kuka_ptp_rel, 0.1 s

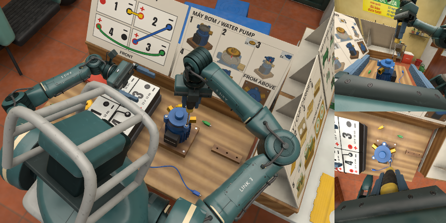R joints 103 24 -82 95 -77 101 -132, 438 -63 314, 1 0 -100, 42 -91 0, 29. L joints 38 50 -43 92 -32 63 -86, 466 128 244, 0 -100 0, -100 0 0, 110. Torso joints 356. Base. Camera -98 -231 1163, 48 22 -85, 47 -88 3

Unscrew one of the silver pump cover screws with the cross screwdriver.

R: PTP_REL {A1 0.06, A2 -0.10, A3 0.03, A4 -0.15, A5 0.03, A6 0.06, A7 -0.03}
R: GRIP(0.1)
